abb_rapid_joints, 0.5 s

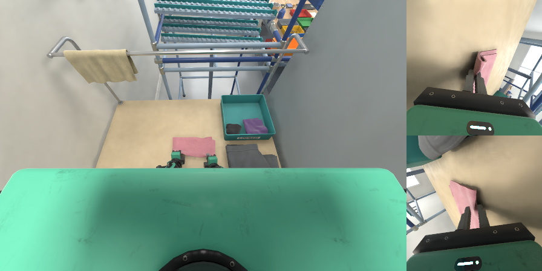R joints -20 7 -35 102 -33 -38 136, 391 -31 29, 73 19 -66, -67 -1 -75, 18. L joints -13 22 -40 103 -35 -49 -26, 421 151 22, 75 1 -67, 67 1 75, 5. Torso joints 860. Base. Head 0 62. Camera 115 1 832, 47 0 -88, 0 -100 0
T_ROB_R: MoveAbsJ [-20.4,6.9,-35.1,102.0,-33.3,-37.5,135.7], vmax, fine, tool0;
T_ROB_R: g_MoveTo 17.8;
T_ROB_L: MoveAbsJ [-13.1,22.4,-40.1,103.4,-35.1,-49.0,-25.7], vmax, fine, tool0;
T_ROB_L: g_MoveTo 5.0;
Set_torso [859.9];
Set_base [0.0,0.0,0.0];
Set_head [0.0,62.0];

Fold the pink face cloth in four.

T_ROB_R: MoveAbsJ [-15.5,7.3,-36.0,107.9,-22.0,-55.4,128.3], vmax, fine, tool0;
T_ROB_R: g_MoveTo 0.0;
T_ROB_L: MoveAbsJ [-13.0,22.4,-40.1,103.4,-34.8,-49.1,-25.9], vmax, fine, tool0;
T_ROB_L: g_MoveTo 0.0;
Set_head [-0.1,62.0];
